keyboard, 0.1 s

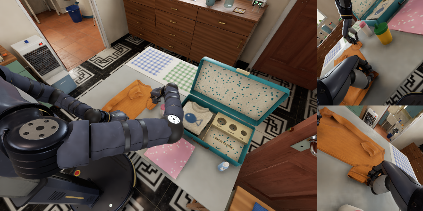R -20 749 558, 0 100 0, -69 0 73, 0, tips 16 48 118, 21 60 124, 4 57 123, -12 58 122, -28 60 109. L -213 751 385, 0 100 0, -78 0 -62, 0, tips 17 -46 119, 21 -60 124, 4 -59 123, -12 -59 122, -28 -61 110. Base. Camera 765, -1 82 58, 100 1 0

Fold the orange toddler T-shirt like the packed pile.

R> w1 thumb 0 2 -1 index 0 -1 0 L> w1 thumb 0 -2 -1 index 0 1 0 middle 0 1 0 ring 0 1 0 little 0 1 0
